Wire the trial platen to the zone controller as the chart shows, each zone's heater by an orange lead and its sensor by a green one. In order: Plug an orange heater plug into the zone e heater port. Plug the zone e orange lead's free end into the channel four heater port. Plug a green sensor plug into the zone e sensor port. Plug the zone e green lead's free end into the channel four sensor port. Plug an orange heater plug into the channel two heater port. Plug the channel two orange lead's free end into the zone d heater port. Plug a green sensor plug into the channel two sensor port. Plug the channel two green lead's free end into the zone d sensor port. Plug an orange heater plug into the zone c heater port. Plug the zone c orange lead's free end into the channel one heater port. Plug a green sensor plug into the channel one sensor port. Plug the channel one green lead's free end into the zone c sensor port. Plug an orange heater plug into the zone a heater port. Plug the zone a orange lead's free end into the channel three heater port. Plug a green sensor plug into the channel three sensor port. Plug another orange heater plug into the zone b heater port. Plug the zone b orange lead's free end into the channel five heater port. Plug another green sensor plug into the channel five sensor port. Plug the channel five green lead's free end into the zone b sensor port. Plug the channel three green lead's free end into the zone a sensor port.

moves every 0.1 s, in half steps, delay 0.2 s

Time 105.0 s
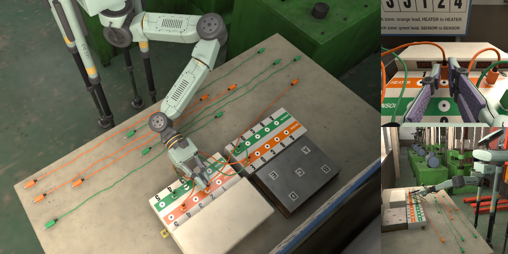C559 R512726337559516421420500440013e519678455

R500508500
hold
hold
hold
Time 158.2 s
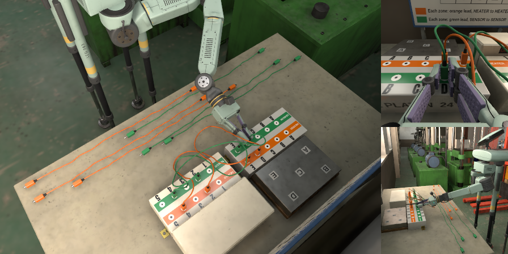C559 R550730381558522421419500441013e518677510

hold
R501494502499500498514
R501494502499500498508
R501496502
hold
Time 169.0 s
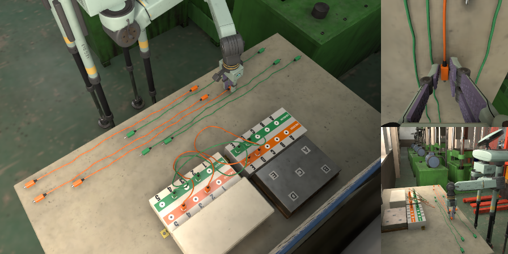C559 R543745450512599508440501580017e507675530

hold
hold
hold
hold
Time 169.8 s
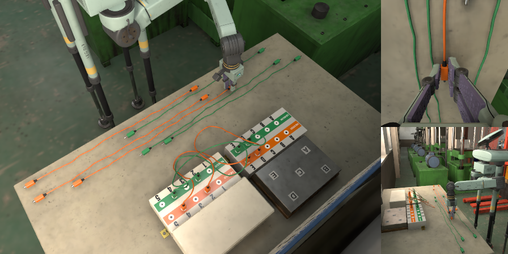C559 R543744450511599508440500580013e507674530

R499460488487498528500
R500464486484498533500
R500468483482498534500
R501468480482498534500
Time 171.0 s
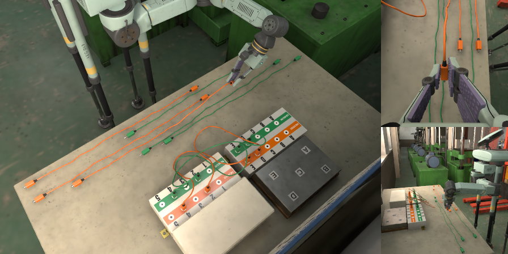C559 R543724440451583473437487577013e513686524

R503478479482486531500
R503478479482484531500
R503480479482484531500
R504482481481484530500
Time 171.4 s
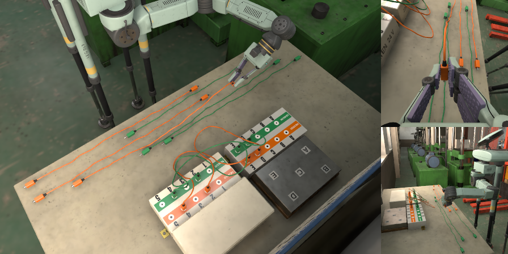C559 R543719436437565458433482573013e515693521

R505484479483482528500
R507484478483480528500e492532510
R506484477482478527500
R505484475482476527500
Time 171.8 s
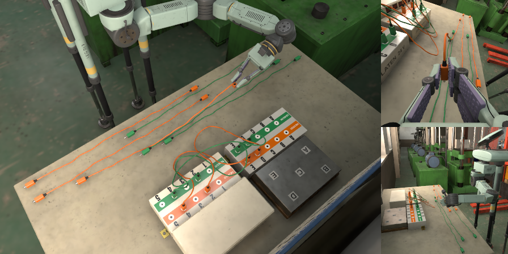C559 R544715431431545443429476566013e516701520

R505484475483476526500
R507486474483476526500
R508486473484474523500
R510486472486472522500
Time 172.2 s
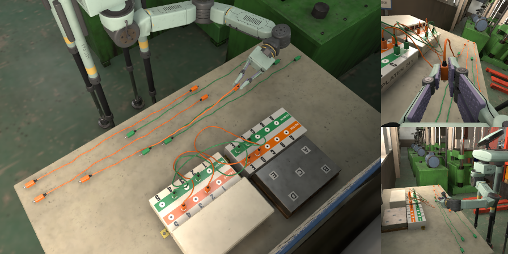C559 R546712426436524427424470557013e513709524

R510488472485470520500
R509490470485468520500
R509492470488468518500
R510492469490466514500
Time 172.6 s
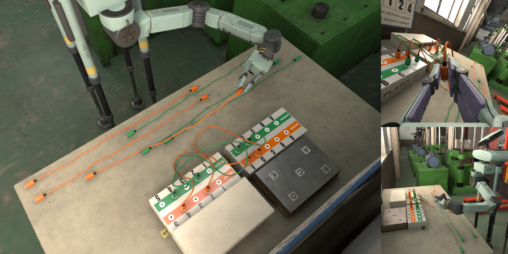C559 R547709419450506414419463545013e509718528

R511494471491464511500e469526526
R512496468492462510500e471522525
R514498467494464506500e476518521
R515502466495462503500e479514519
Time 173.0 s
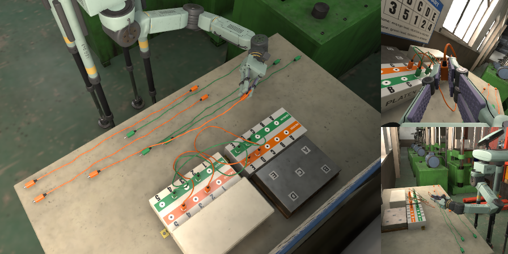C559 R550708413473495404414457527013e503725533

R517504464500462500500e485500517
R517504464503460498500e493484514
R516508463507462493500e505466514
R516510463509462489500e512446511
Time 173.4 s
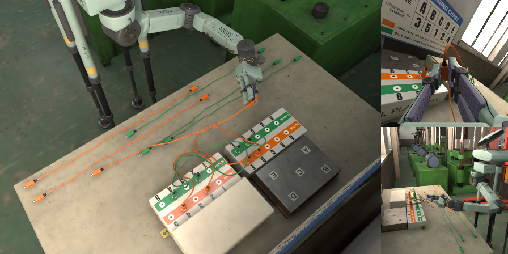C559 R553708405500492400411455504013e499728537

R515514466513464487500e522422504
R515516466514466485500
R515520466518470483500
R515520466519472482500e540370466
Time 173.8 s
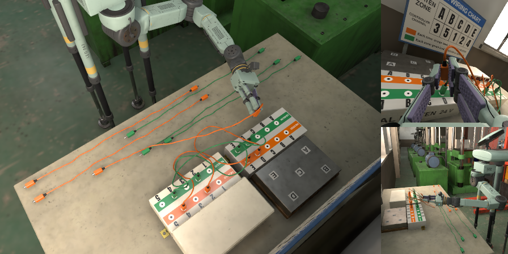C559 R557710398526498403410462477013e501718539

R516522467521474481500
R517526464524474482500
R519526463525476480500
R521530459525478480500
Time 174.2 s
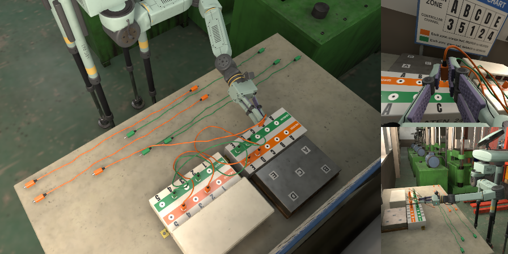C559 R560715391544506411413479455013e509693532

R523532458520482484500
R521534457515488490500
R516528467
R509518477503498498500
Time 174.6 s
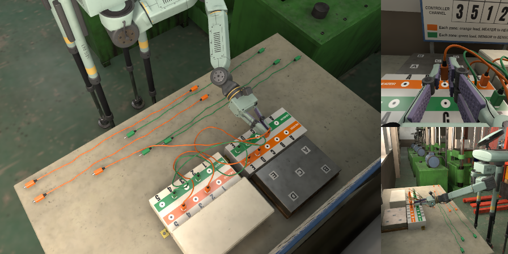C559 R564721382558513419419498441013e516675514

R503510491
hold
R500500500
hold
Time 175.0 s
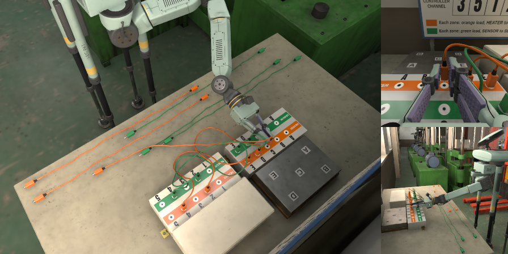C559 R566725378559514421420500440013e518675506

hold
R502504499
R502506499
R500510500
R500510500
R500508500
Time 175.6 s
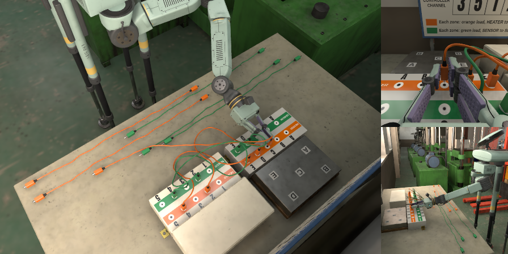C559 R566725378559514421420500440013e518676506

R500508500
R500508500
R501508502
hold
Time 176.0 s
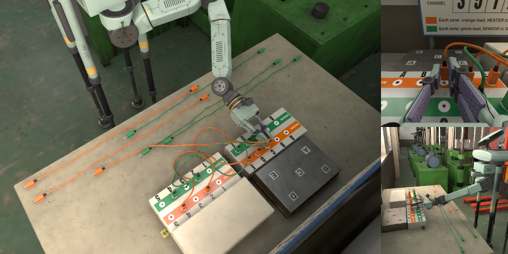C559 R566727378559514421420500440013e519678506

hold
hold
R500506500501500502500
R500510500
R500512500502500503500
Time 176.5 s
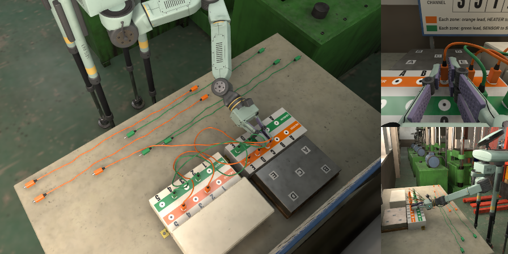C559 R566728378559513421420500440013e519679506

R500514500
R500516500
R500518500504500502500
R500520500505500504500
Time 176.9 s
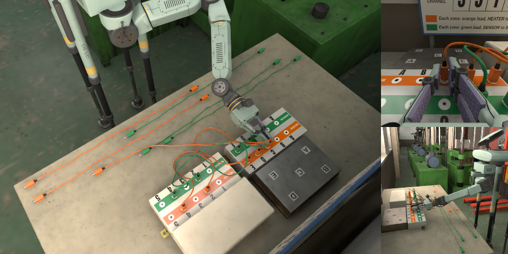C559 R567728378559514421420500440013e519679506

R500518500
hold
hold
R500510500501500502500
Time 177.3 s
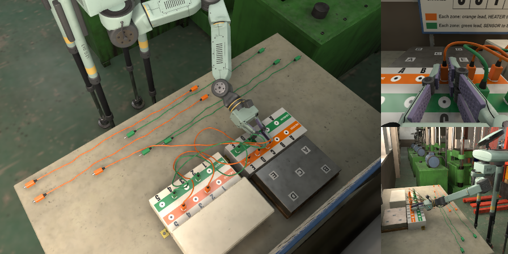C559 R567730378559514421420500440013e519680506

R500504500
R500498500501500502500
R500494500
R498494501
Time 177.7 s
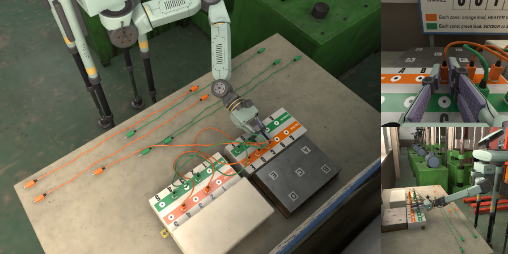C559 R567730378559514421420500440013e519680506

hold
R498494501
hold
R498494501499500498515
R498494501499500498508
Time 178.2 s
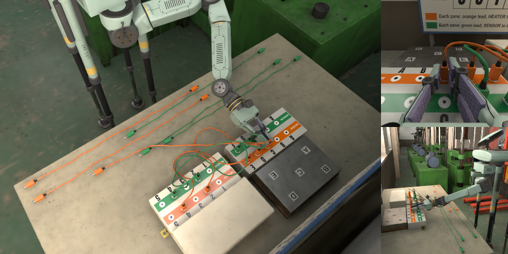C559 R567730378559515421420500440013e519679506

R498500501
hold
hold
hold
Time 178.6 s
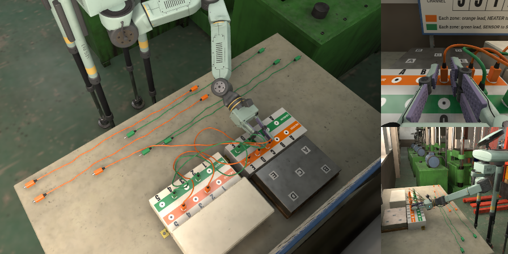C559 R566729378559514421420500440021e519679506

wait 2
R497500507
R491496516
R482490527
R473484535
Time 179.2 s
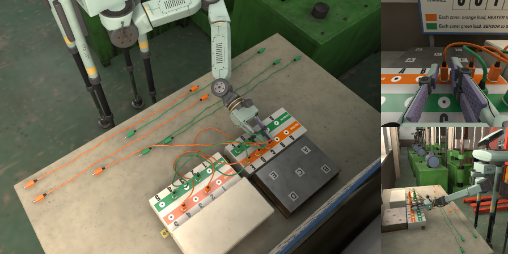C559 R566729378559514421420500440021e519679507

R471476539
R473470535
R481474525
R490482514
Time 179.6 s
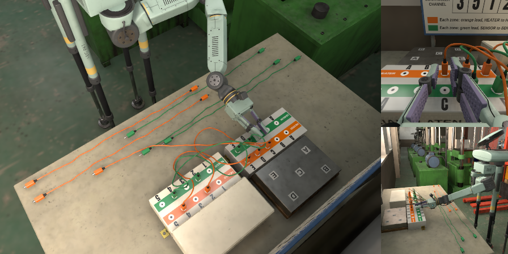C559 R561726385559514421420500440021e516675513

R497492507
hold
hold
hold
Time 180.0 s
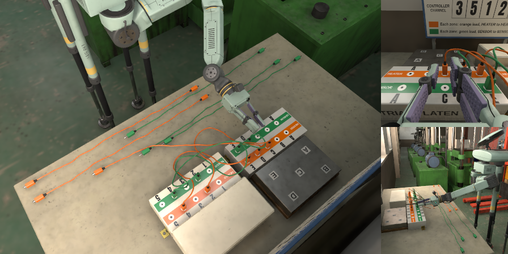C559 R559722389559514421420500440021e513671517

R493496504
R487490509498498501500
R473484511497490507500e493486504
R462482509496484512500e497490499
R455486501495478518500e507498486
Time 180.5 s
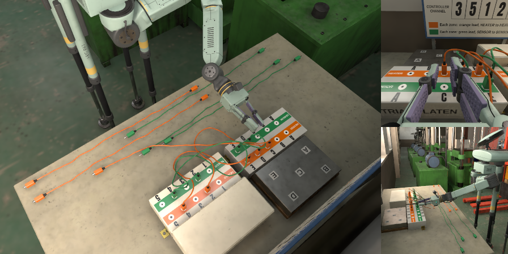C559 R557721390560514421420499440021e512670518

R452490494495474521500e517508472
R448496487494472523500e522508454
R446498484492472524500e526520446
R447498483494472523500e530534441
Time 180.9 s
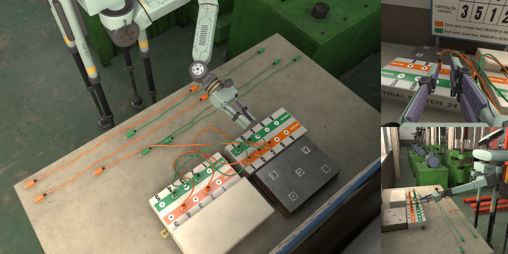C559 R548718391569519430431488429021e513669516

R446500481495474525500
R441502477495474528500
R439504474496476529500
R436504473497478528500
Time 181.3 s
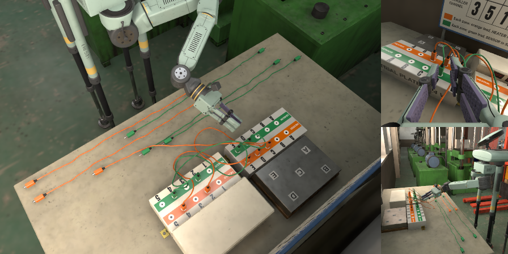C559 R537717387577529443449474418021e519674504

R433504473499478530500e509496407
R429502470500480532500e502492407
R427502470500482532500e500502411
R421504469501482533500e497514410
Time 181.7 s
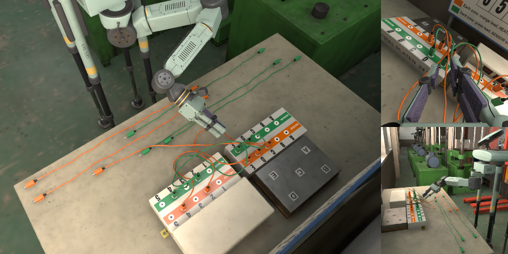C559 R523718382577545455470463412021e522676486

R418504468501484533500e488494414
R414506469504486534500e481480421
R413504472505488535500e476468429
R411506471507488536500e473472431
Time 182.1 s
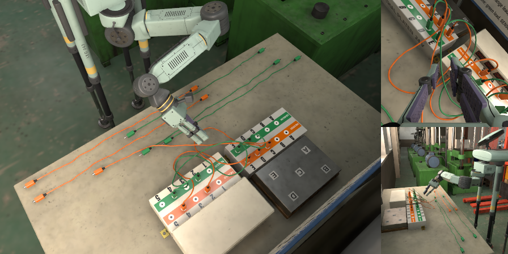C559 R507719376569563465491459409021e521676467

R409506469506488534500e475490430
R408506471506490534500e476504432
R409504472507490536500e476502439
R408504475509490535500e474506440
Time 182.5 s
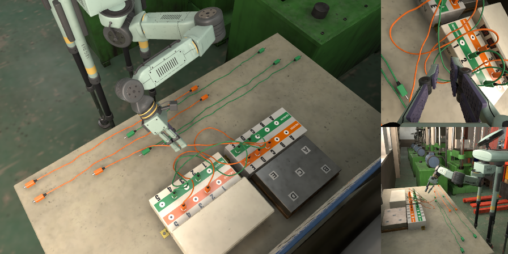C559 R488720369554580474509463408021e516671452

R406506474509488535500e474512440
R408510478506488534500e473496453
R410510481505488533500e476496461
R412510484504486534500e479512461
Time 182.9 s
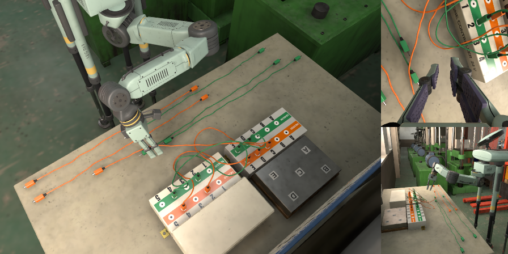C559 R468721364534592483525473407021e510672439

R412510484504486534500e484528462
R412510487504484534500e486532466
R411510490501484533500e486534468
R410516491501484533500e489538473
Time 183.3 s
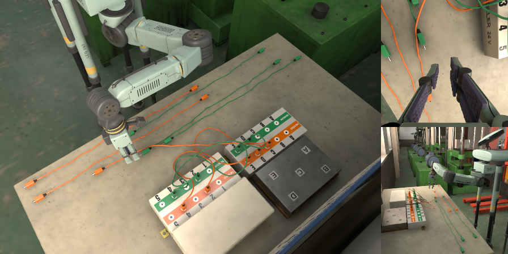C559 R449723360512599489540485410021e505674430

R411520490500482532500e489540476
R425524493498486526500e490544478
R442526496498490518500e492548481
R467524498
